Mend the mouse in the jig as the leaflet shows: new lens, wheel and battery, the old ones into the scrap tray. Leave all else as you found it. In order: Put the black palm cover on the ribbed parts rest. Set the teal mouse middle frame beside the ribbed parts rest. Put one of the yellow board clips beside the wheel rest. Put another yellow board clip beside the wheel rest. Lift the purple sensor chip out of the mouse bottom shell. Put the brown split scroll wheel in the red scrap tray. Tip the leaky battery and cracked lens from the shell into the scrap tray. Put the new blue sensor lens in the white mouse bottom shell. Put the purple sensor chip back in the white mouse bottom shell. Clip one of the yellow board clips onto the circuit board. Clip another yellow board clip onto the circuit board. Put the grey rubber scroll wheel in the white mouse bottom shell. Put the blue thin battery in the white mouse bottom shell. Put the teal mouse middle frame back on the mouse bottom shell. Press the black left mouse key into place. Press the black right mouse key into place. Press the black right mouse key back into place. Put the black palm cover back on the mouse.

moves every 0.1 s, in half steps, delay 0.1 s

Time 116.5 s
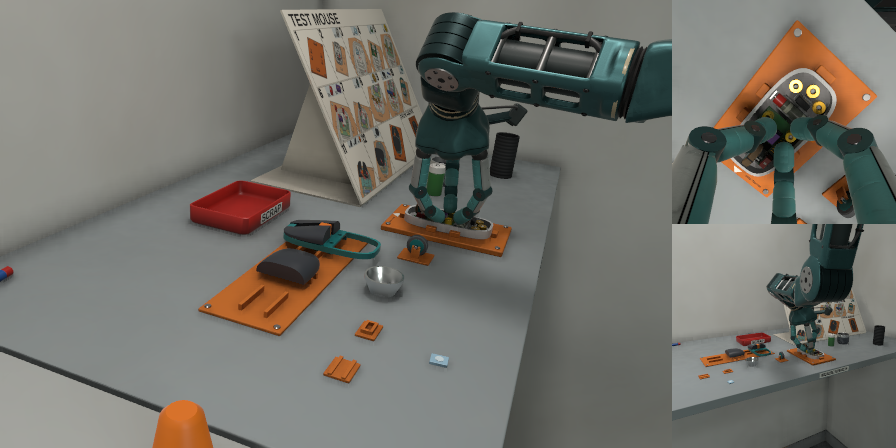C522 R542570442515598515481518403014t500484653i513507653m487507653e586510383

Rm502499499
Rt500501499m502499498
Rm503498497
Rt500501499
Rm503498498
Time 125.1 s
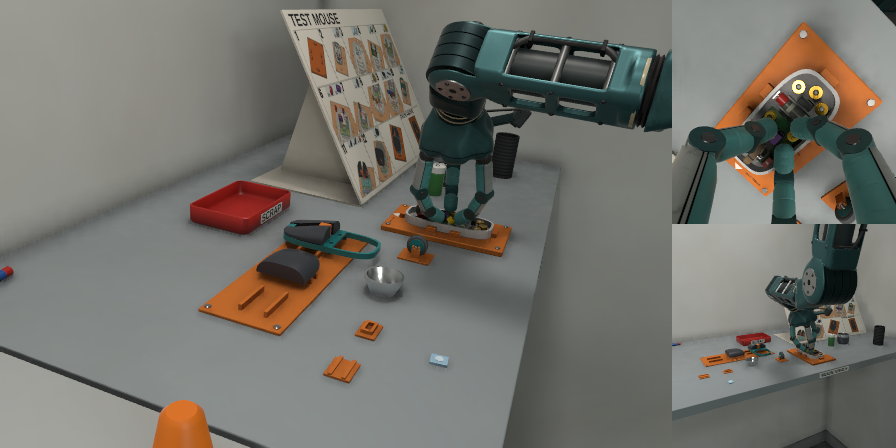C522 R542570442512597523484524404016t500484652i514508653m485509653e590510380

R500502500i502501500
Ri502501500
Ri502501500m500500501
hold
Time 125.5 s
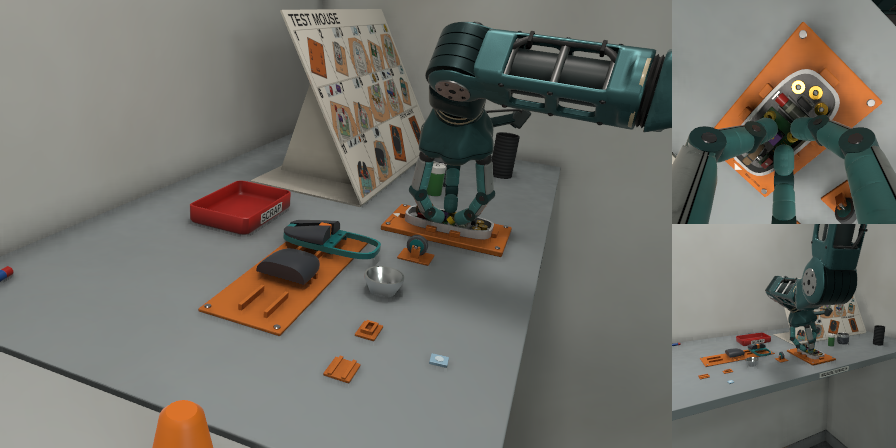C522 R542570442512597522484524404016t500484652i514508652m484509652e590510380

Ri502501500
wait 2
Rm499501501
Ri500500501m498501501
Ri501500502
Rm497502501
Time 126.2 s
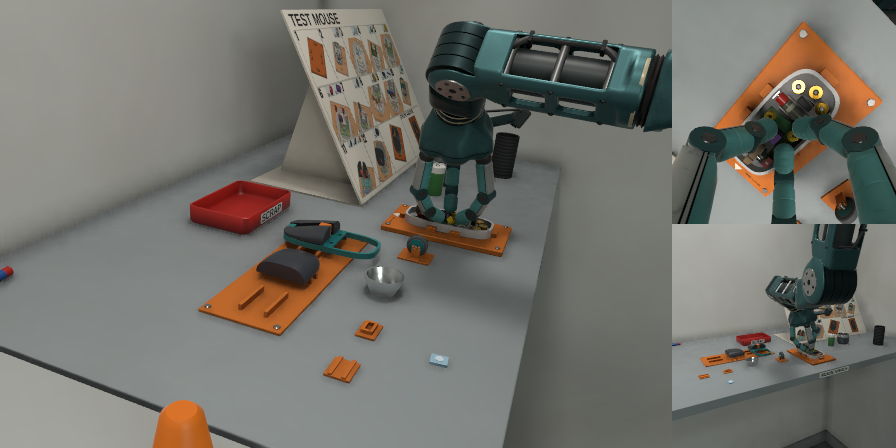C522 R542570442512597522484524404017t500484652i515509652m485509653e590510380

hold
Ri502501501m497502501
Ri498499500m503498500
Ri496498499m507496500
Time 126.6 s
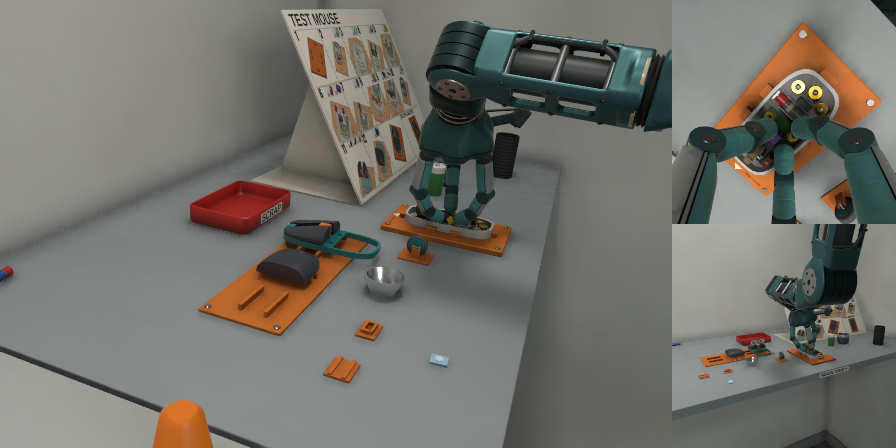C522 R542570442512597522484524404017t500484652i514508653m484509653e590510380

Ri494497499
Ri497498499m508496499
hold
Rm503498498
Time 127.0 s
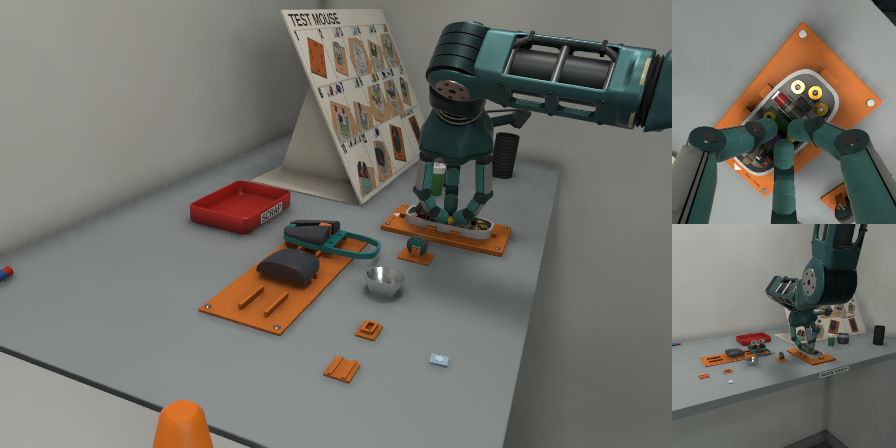C522 R542570442512597522484524404010t500484652i511506653m490506653e590510380

Ri500500499m499500498
Ri500500498m494504499
Ri501500498m493504499
Rm493504500
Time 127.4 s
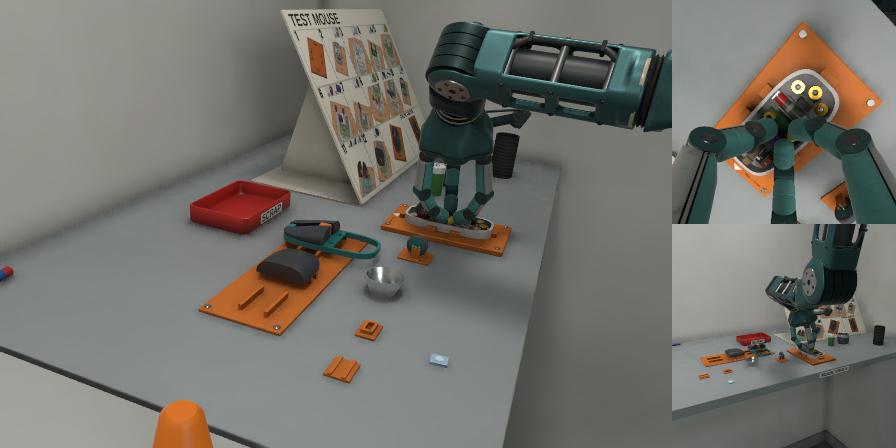C522 R542570442512597522484524404011t500484652i512507652m489506652e590510380

Ri501500501m499501501
Rm502499501
Rm505497501
Rm507496500
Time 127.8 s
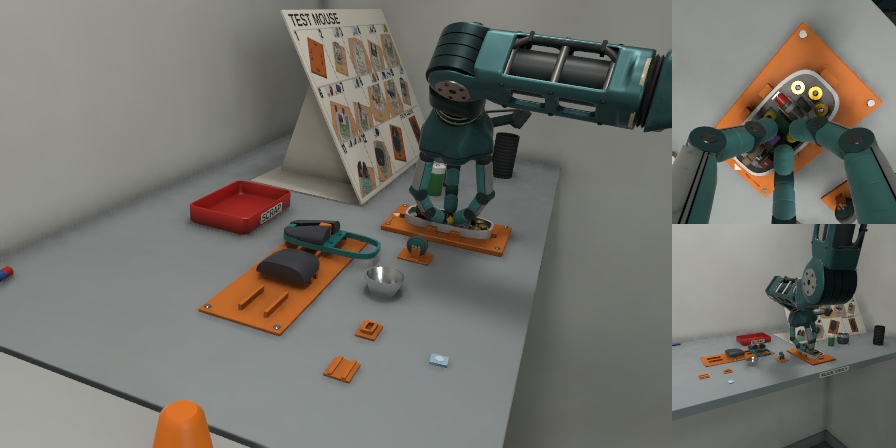C522 R542570442512597522484524404015t500484652i513507652m485508652e590510380

Rm507496500
R500496500m503498500
R502490501m499500499
R502488501m496502499
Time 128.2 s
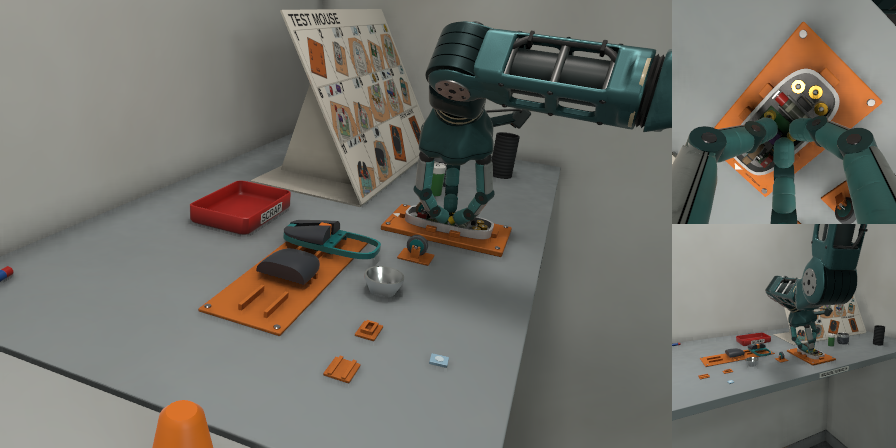C522 R542569442512597522484524404010t500484652i513507652m491505653e590510380

R500492500m496502500
hold
hold
hold
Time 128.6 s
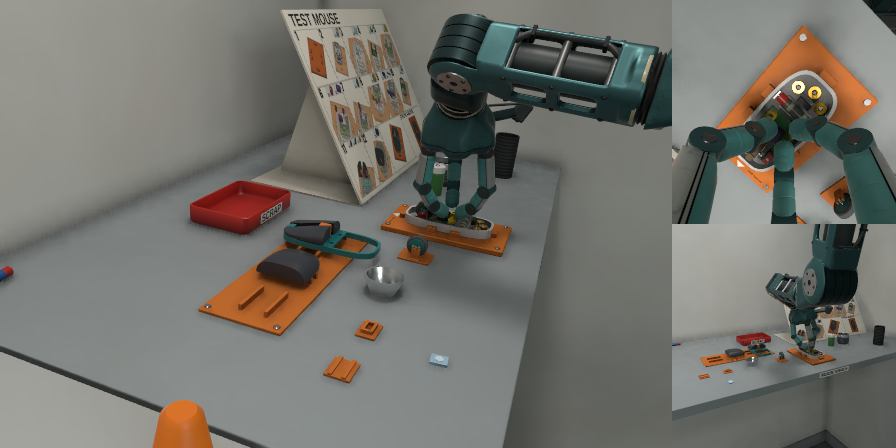C522 R542568442512597522484524404013t500484652i513507652m488507652e590511380

hold
Ri498499500m502499500
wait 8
R500506500
R500512500
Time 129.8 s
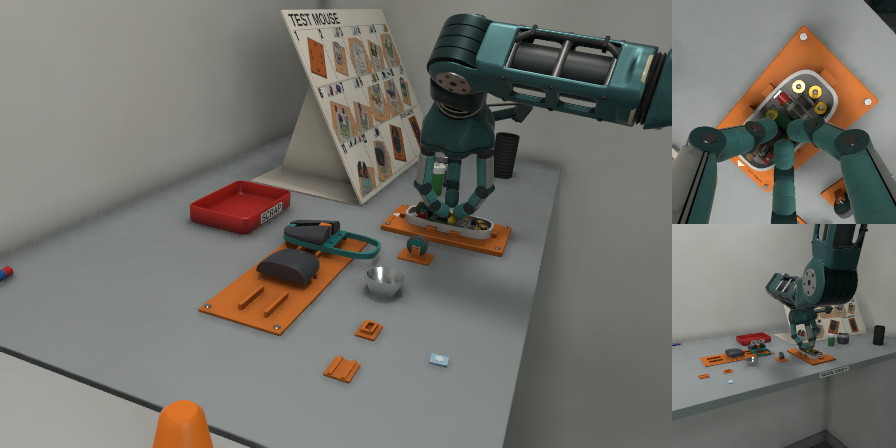C522 R542568442512597522484524404010t500484652i511506652m490506652e590510380

R500512500
R500510500
hold
Ri499499501m499500501
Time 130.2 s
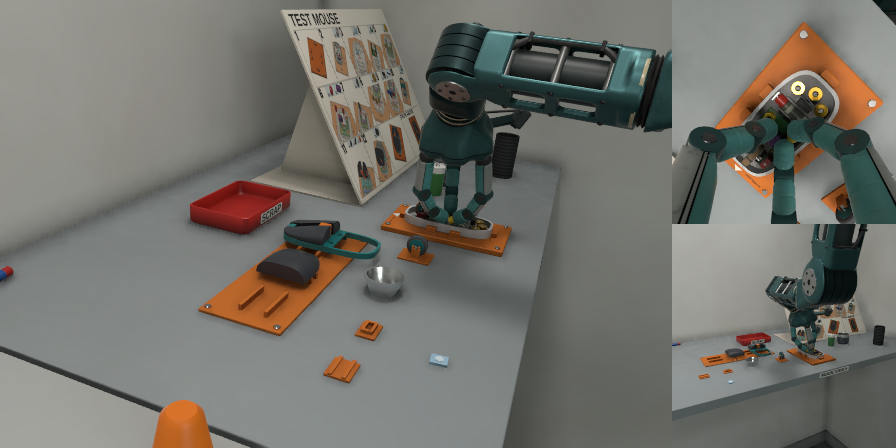C522 R542570442512597522484524404010t500484652i511506652m490506652e589510380

Rt500499501
Ri498499501
hold
Ri498499499m499501500
